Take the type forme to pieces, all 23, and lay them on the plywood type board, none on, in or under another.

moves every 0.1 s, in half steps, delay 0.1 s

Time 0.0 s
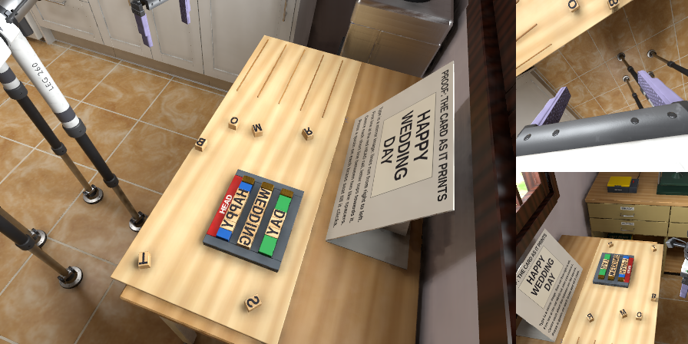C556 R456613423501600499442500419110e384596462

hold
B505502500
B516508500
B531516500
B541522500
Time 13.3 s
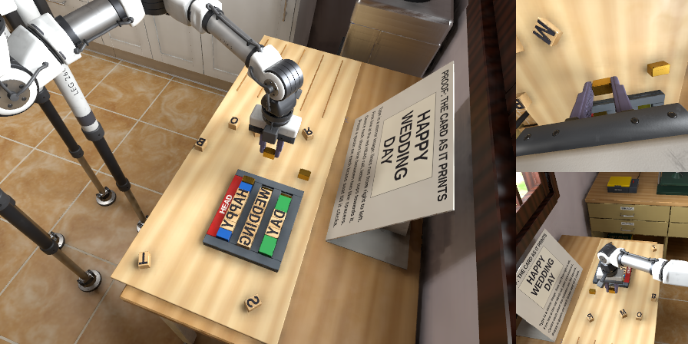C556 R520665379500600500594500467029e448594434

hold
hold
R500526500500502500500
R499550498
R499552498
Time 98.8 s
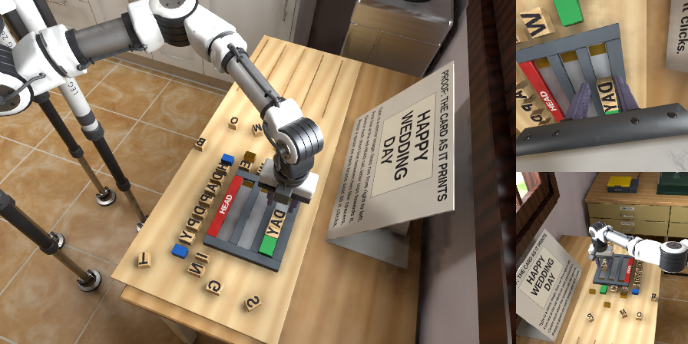C556 R524664338500600500594500466040e466594408

R498530491
R500526500
R500518500
hold
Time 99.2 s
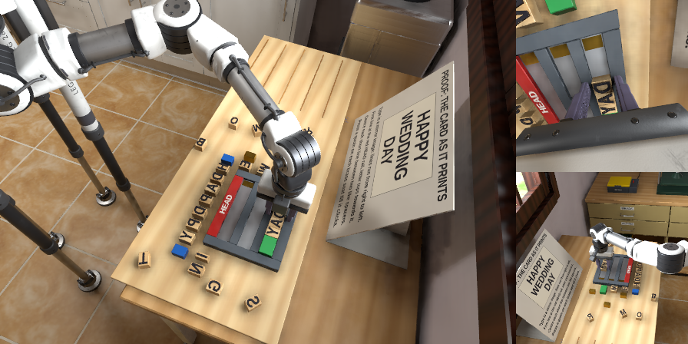C556 R524669336500600500594500466040e467597406

R500504500
hold
hold
R500500500500500500482
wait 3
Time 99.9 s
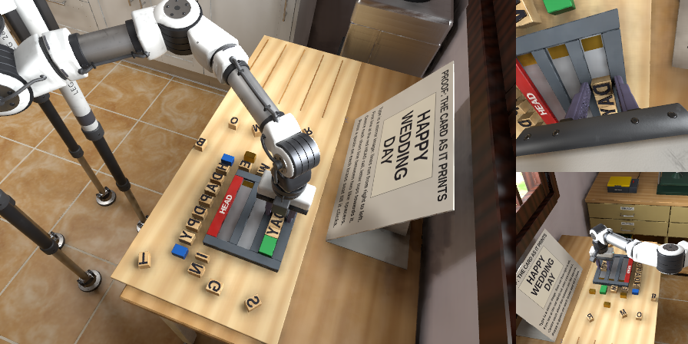C556 R524670336500600500594500466037e467598406

hold
hold
R500494500
R500482500500500500490e497484500
R504470499
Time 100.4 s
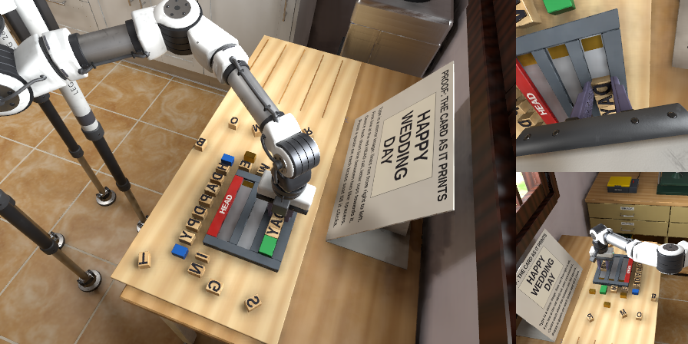C556 R524670336500600500594500466029e467598406

R512462498
R524466517
R536476551
R547490583e487500528
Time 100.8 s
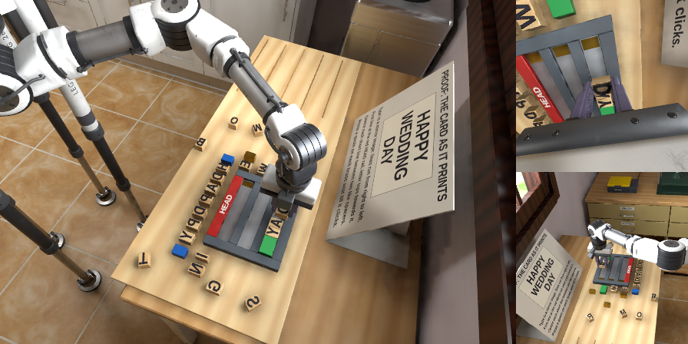C556 R526663337500600500594500466029e467594405

R551496595e487502528
R549506589e490508523
R543516576e494518518
R530520553e498516510
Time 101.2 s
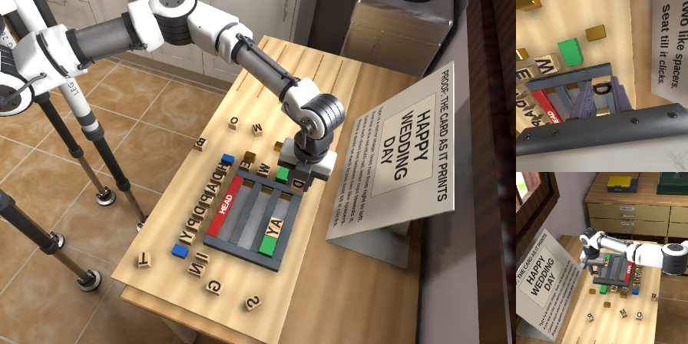C556 R536662354500600500594500466029e465595410

R514512527e498506504
hold
hold
hold
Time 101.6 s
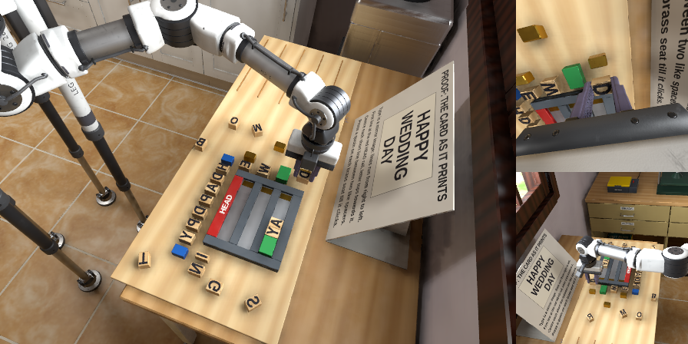C556 R540665361500600500594500466029e465597411

R500528497
R500550497
R500552497
R500530500499500498514
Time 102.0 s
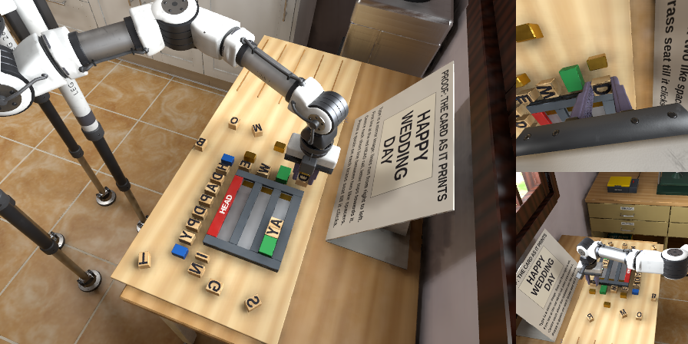C556 R540671361500600500594500466029e466601411

R500512500499500498511
hold
hold
hold
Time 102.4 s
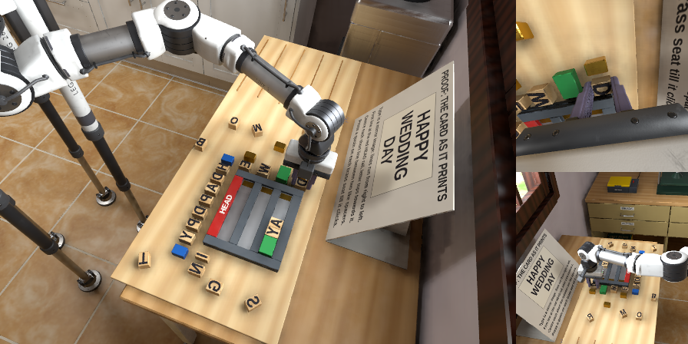C556 R540673361500600500594500466033e465602411

hold
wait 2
R500482500
R497464497
R489454483e499468496
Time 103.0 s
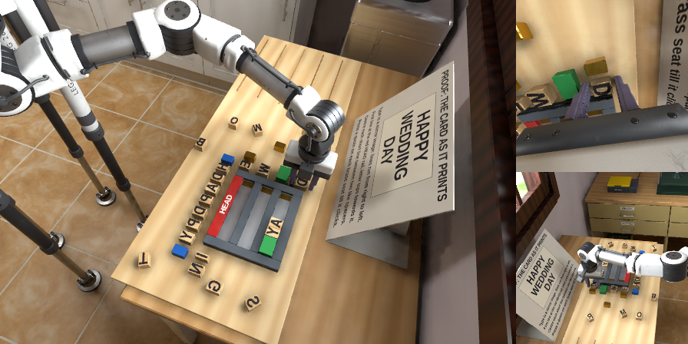C556 R540671361500600500594500466040e465601411

R478460464
R468472444
R459486430
R457494424
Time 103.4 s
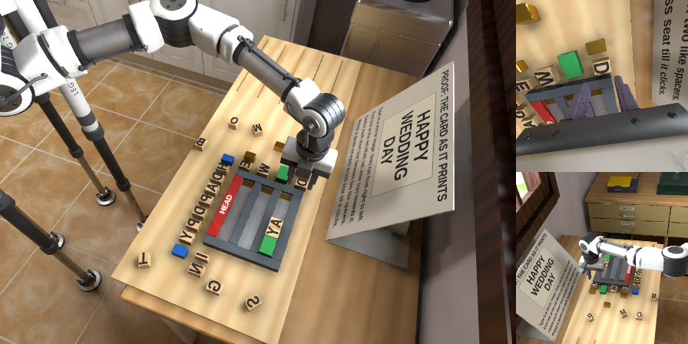C556 R535664352500600500594499466040e465596410

R457498424e508488478
R457500424e512486470
R457500427
R466506442
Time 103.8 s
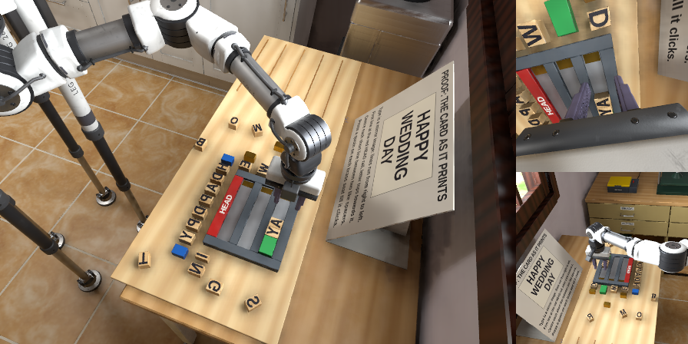C556 R527664339500600500594499466040e467594406

R480512462
R491522482
R495528494
R499526498
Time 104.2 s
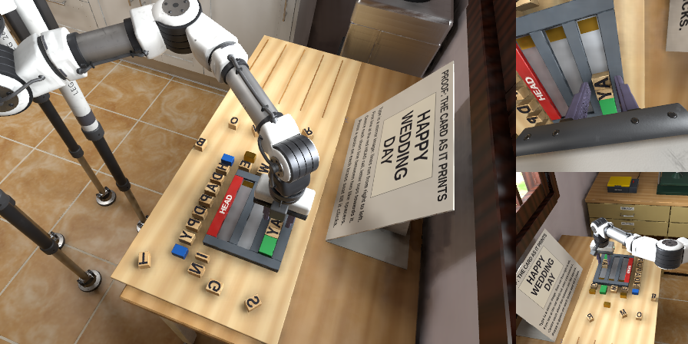C556 R522666331500600500594500466040e468595403

R500518500
R500510500
hold
hold
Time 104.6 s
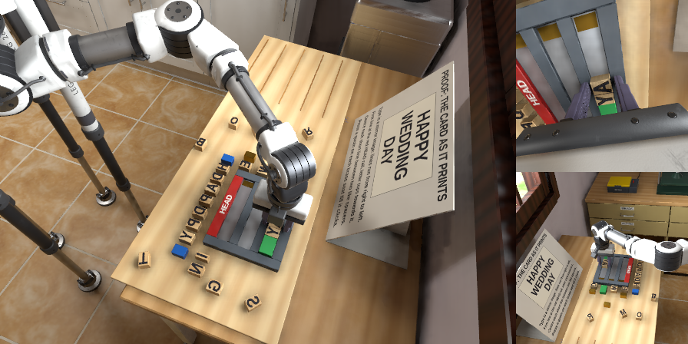C556 R522670330500600500594500466040e469598403

hold
R500500500500500500482
hold
hold
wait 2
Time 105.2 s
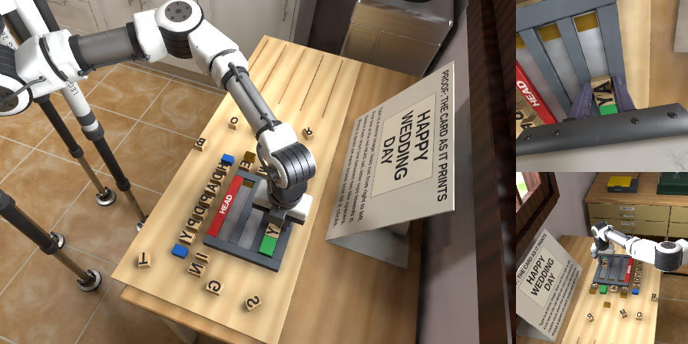C556 R522670330500600500594500466029e469598403

hold
R501494502
R501482502
R504470502500500500490e499480496
R512462498
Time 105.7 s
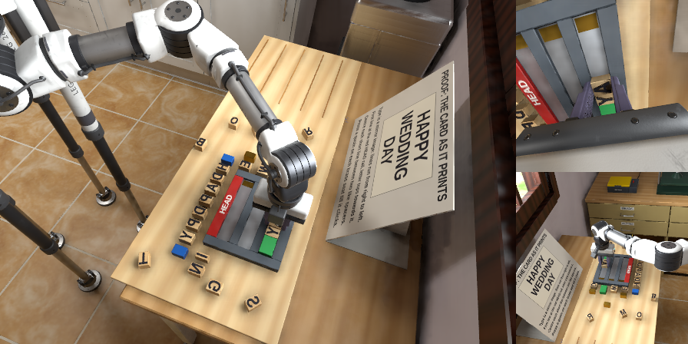C556 R522669331500600500594500466029e468597403

R511464481
R499476452
R489490429
R486496419e516498441
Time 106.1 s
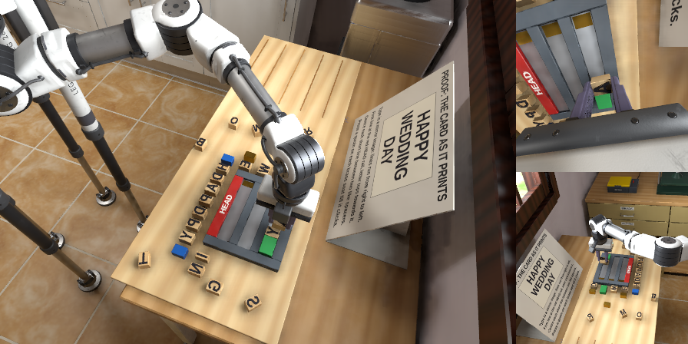C556 R523662325500600499594500466029e470594396

R485498417e515498436
R483498416e514498432
R486506422
R489516432
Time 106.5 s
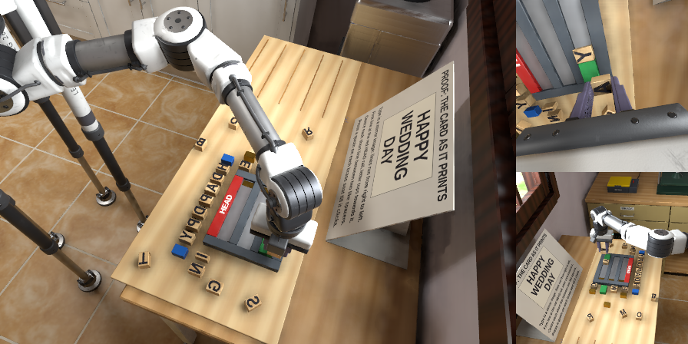C556 R520662310500600500594500466029e472594387

R491518454
R495512478
hold
R500500500
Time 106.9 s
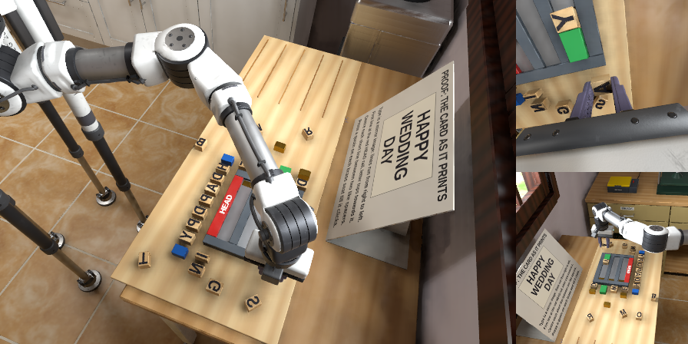C556 R518664300500600500594500466029e473596379

hold
hold
hold
R500526500
R500550500
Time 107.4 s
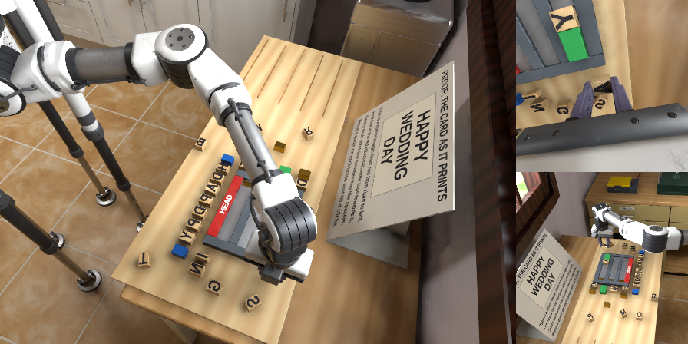C556 R518664300500600500594500466029e473596379

R500552500
R500530500502500499514e502510496
R500510500502500499511e501498494
R500502500500500500500
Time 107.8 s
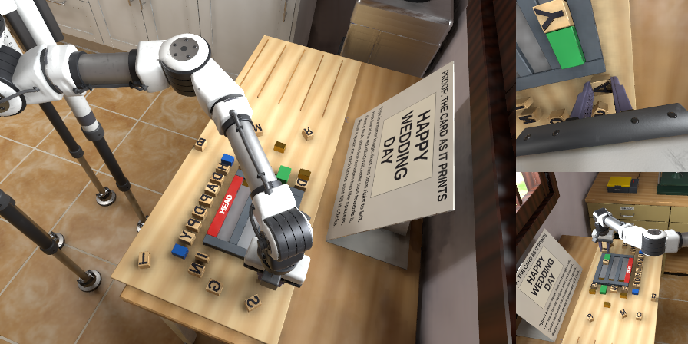C556 R518673300500600500594500466029e474601378

hold
hold
hold
hold
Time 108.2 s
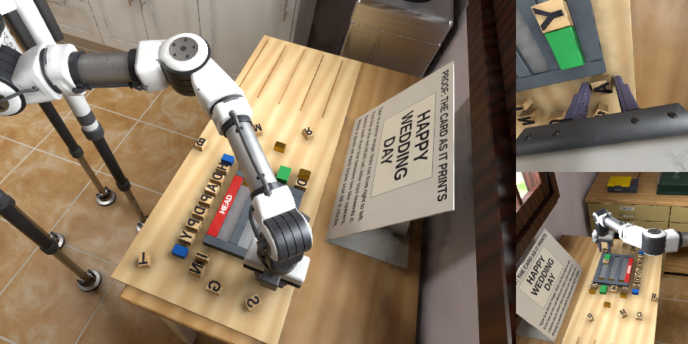C556 R518673300500600500594500466040e474600378

hold
R500484500
R500466503
R502454522
R502458544
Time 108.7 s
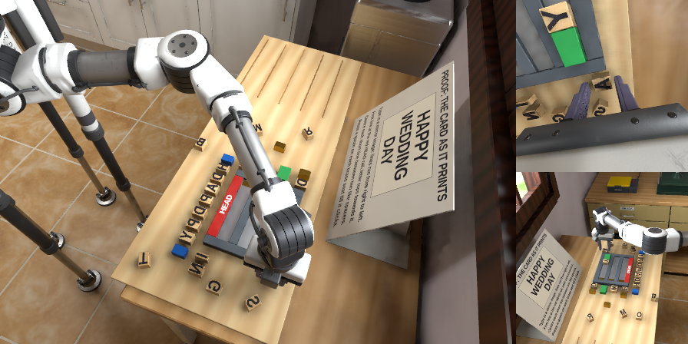C556 R518669301500600500594500466040e474599378

R504472566e490476554
R505486576e486480563
R505496583
R506500580
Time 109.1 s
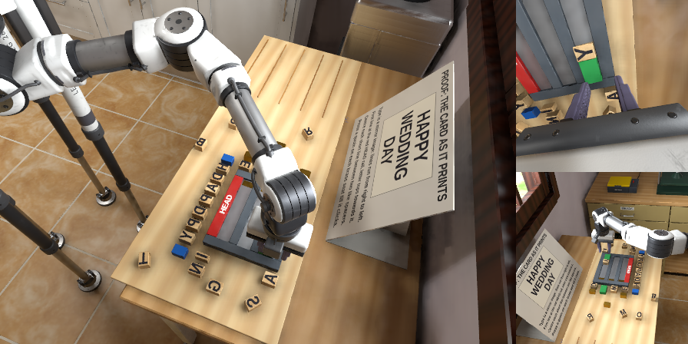C556 R519664314500600500594500466040e472594388

R505506563
R503514542
R501524520
R501528507
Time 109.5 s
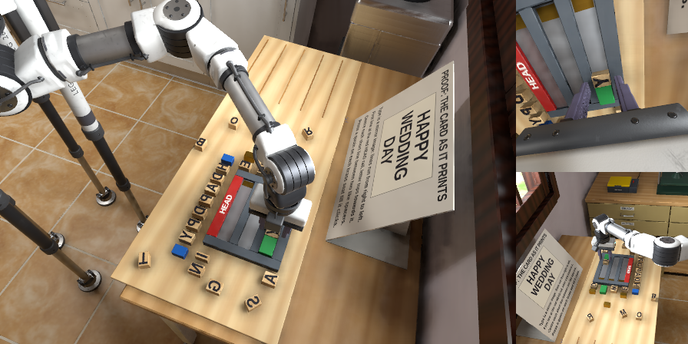C556 R520665325500600500594500466040e469595399

R500526500
R502518499
R500510500
Re500494497
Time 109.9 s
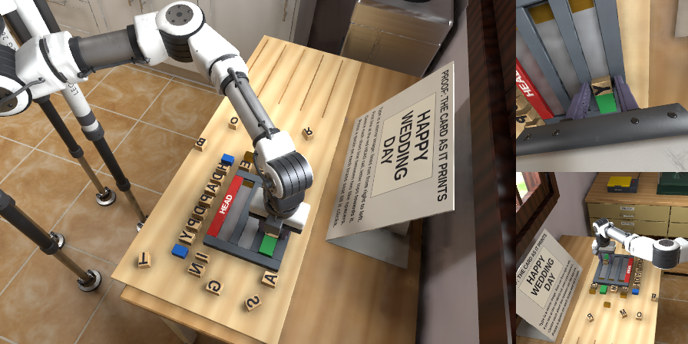C556 R520670325500600500594500466040e470598399

hold
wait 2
R500500500500500500482
hold
hold
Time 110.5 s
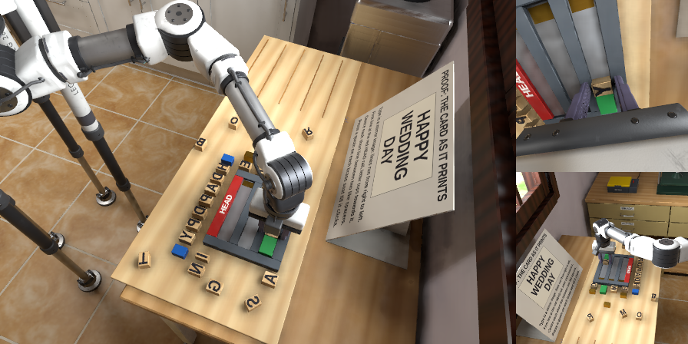C556 R520670326500600500594500466040e470597399

hold
hold
hold
R500492500
R500482500500500500490
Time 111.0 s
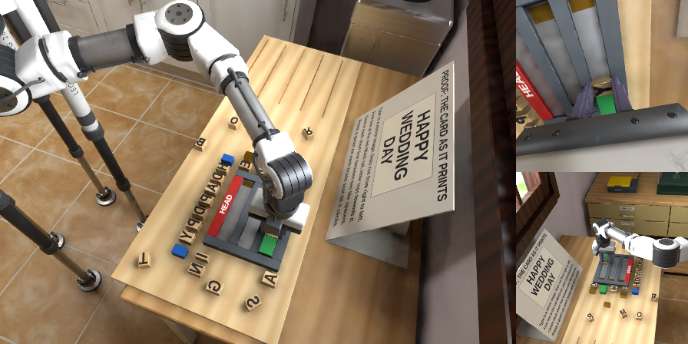C556 R520670326500600500594500466029e470597399

R497470503
R492464506
R481466489
R468476457
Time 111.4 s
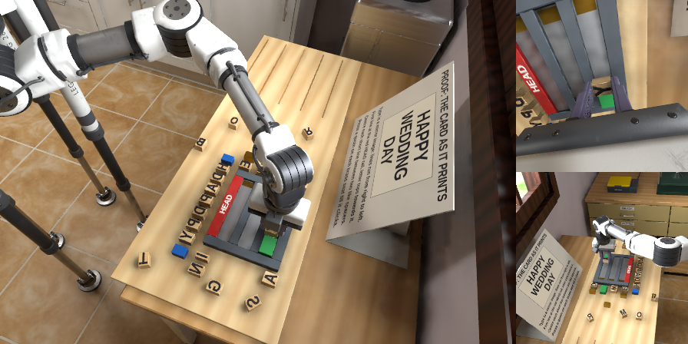C556 R519665326500600500594500466029e469594400

R457488427e510486458
R453496417e513488449
R457504421e513496449
R462516431e512508454
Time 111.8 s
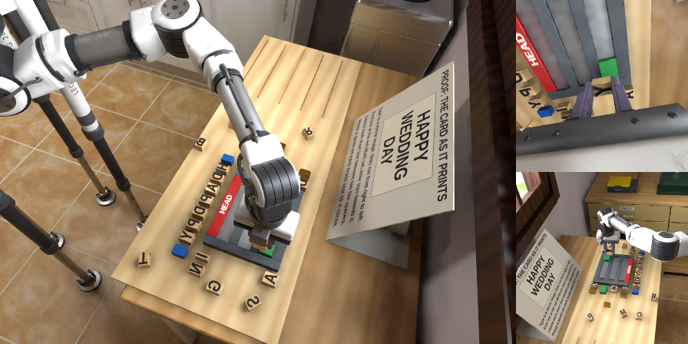C556 R511662312500600500594500466029e471592391

R473518450e509512467
R486512476e505504481
Re500500497
hold
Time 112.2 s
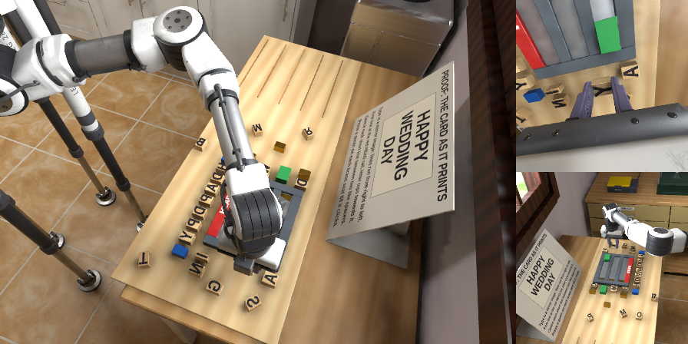C556 R506665304500600500594500466029e472593387

hold
R502526499
R500550500
R500552500
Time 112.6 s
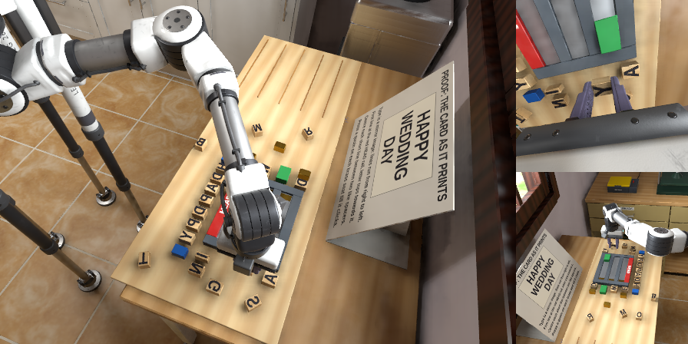C556 R506666304500600500594500466029e472594387

R500530500500500500514
R500510500500500500511
hold
hold
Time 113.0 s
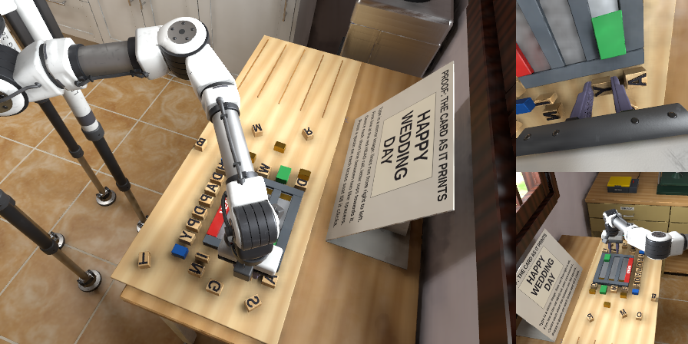C556 R506673304500600500594500466033e473598387

hold
R500500500
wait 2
R500484500
R503466503e495478507
R514454517e493472513
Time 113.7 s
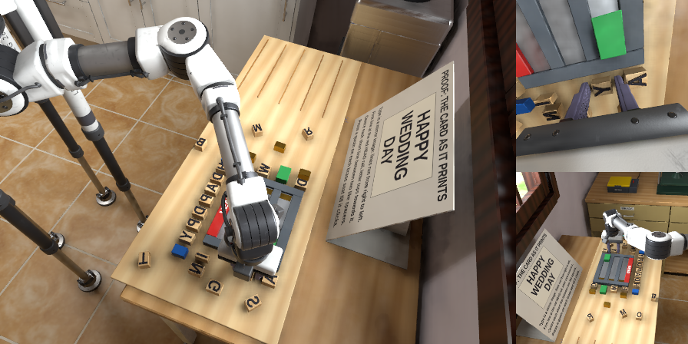C556 R506671304500600500594500466040e472596387

R528456534e492478522
R543470550e491488530
R548486556500498500500e493496529
R541502547
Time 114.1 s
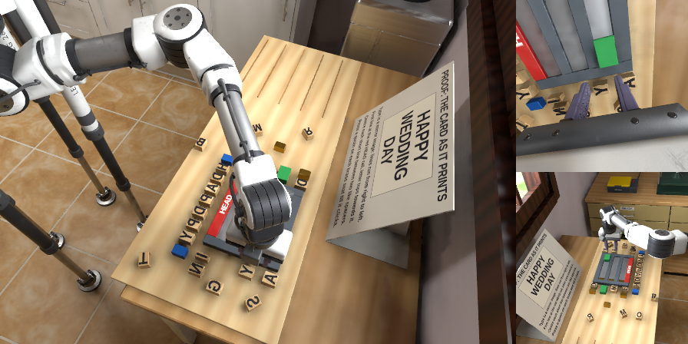C556 R512664311500600500594500466040e471593392

R528512531
R514522514
R504528505
R500526500
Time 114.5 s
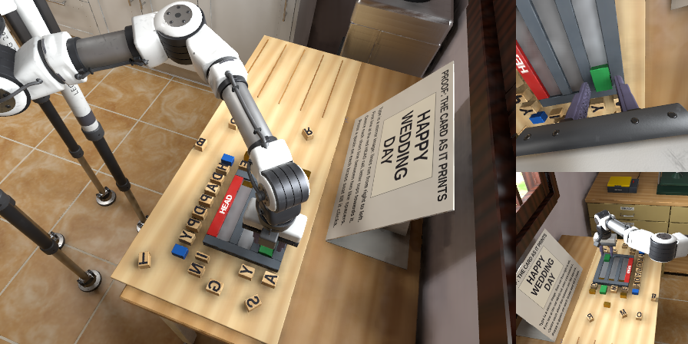C556 R517666317500600500594500467040e471595394

R500518500
R500510500
hold
hold
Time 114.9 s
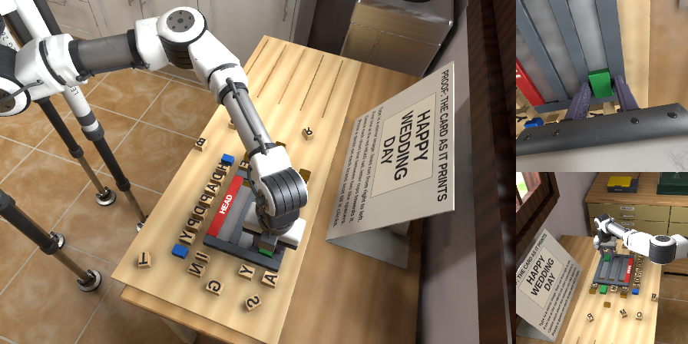C556 R517670317500600500594500467040e471597394

hold
R500500500500500500482
hold
hold
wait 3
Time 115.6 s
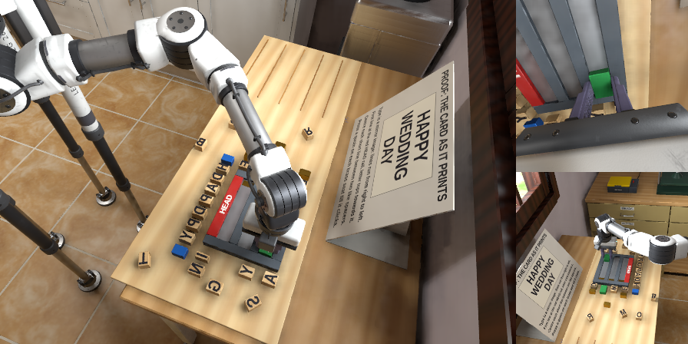C556 R517670317500600500594500467029e471597394

R500494500
R501482502
R498470504500500500490
R492462506e492474512
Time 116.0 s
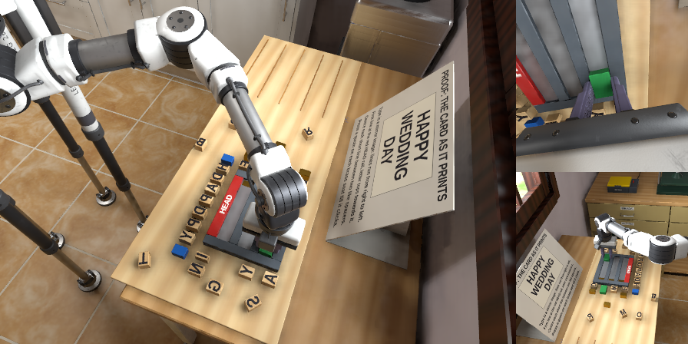C556 R517669317500600500594500467029e471597394

R472466497e493472508
R446476477e494474505
R425488461e497484497
R417496454e500486490
